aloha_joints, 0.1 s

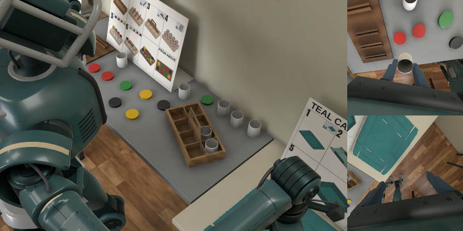R joints 95 55 -75 84 -89 109 -150, 499 -345 343, 0 0 -100, 0 -100 0, 110. L joints 37 134 -107 117 110 -26 -21, 22 562 115, 0 1 -100, 25 -97 -1, 41. Torso joints 439. Base. Camera 269 -727 1124, 6 68 -73, 100 -8 1
[0.650, 2.336, -1.874, 2.048, 1.920, -0.452, -0.367, 0.37, 1.654, 0.951, -1.316, 1.471, -1.554, 1.897, -2.612, 1.00, 0.439, 0.000, 0.000, 0.000]

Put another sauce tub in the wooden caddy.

[0.513, 2.305, -1.716, 2.142, 1.830, -0.421, -0.141, 0.34, 1.654, 0.952, -1.315, 1.471, -1.553, 1.896, -2.612, 1.00, 0.439, 0.000, 0.000, 0.000]
